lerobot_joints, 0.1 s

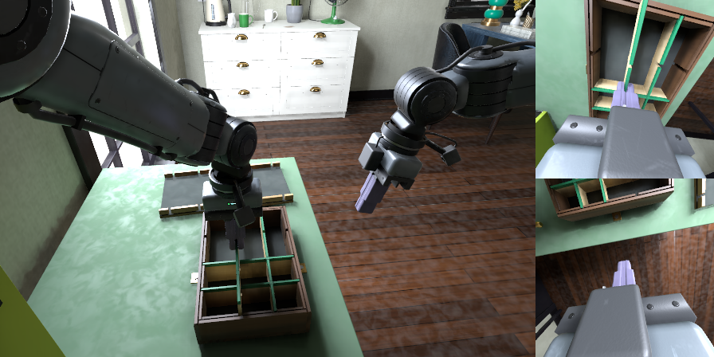R joints -8 22 -65 102 -18 -64 -6, 125 29 148, 0 26 -97, 100 0 0, 0. L joints -39 25 -14 102 -17 -56 41, 126 266 87, 0 0 -100, 0 -100 0, 4. Torso joints 694. Camera -300 254 518, 82 -9 -57, -11 -99 0
{"right_j1.pos": -7.9, "right_j2.pos": 22.2, "right_j3.pos": -64.8, "right_j4.pos": 101.8, "right_j5.pos": -18.2, "right_j6.pos": -63.7, "right_j7.pos": -5.8, "right_grip.pos": 0, "left_j1.pos": -39.4, "left_j2.pos": 25.2, "left_j3.pos": -14.3, "left_j4.pos": 101.9, "left_j5.pos": -16.6, "left_j6.pos": -55.7, "left_j7.pos": 41.2, "left_grip.pos": 5, "t1.pos": 693.5}

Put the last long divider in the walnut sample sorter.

{"right_j1.pos": -7.8, "right_j2.pos": 22.2, "right_j3.pos": -64.7, "right_j4.pos": 101.8, "right_j5.pos": -18.2, "right_j6.pos": -63.7, "right_j7.pos": -5.8, "right_grip.pos": 0, "left_j1.pos": -38.8, "left_j2.pos": 25.1, "left_j3.pos": -14.9, "left_j4.pos": 100.6, "left_j5.pos": -15.8, "left_j6.pos": -55.0, "left_j7.pos": 40.8, "left_grip.pos": 0, "t1.pos": 693.5}
